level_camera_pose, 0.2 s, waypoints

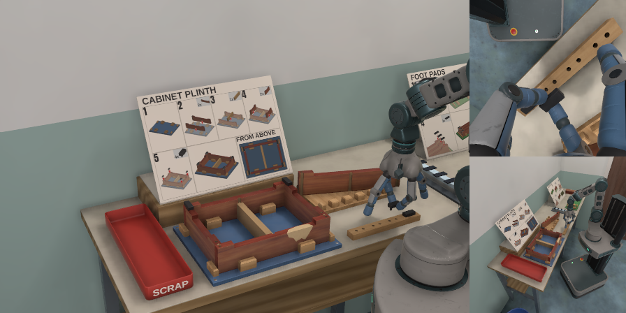R 439 825 1402, 1 100 -1, -44 1 90, 9, tips 0 -14 156, 97 0 156, 0 14 156, -97 0 155. Base. Camera 885, 0 44 90, 100 1 0
R610706601501600499456501590009t500500500i500500500m500500500r500500500 B500500500

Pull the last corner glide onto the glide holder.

R610710601500600499457501590000t500521487m500463469r499500500
